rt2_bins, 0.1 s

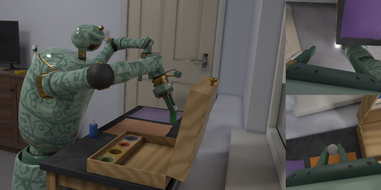R 670 -146 117, 47 -6 -88, -12 -99 0, 28. L 450 377 172, 1 1 -100, -34 -94 -1, 110. Base. Camera 740 -1250 394, -18 96 -19, 98 19 5

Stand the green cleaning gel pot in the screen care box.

0 119 111 129 129 128 123 212 128 128 128 128 128 128 0 128 128 128
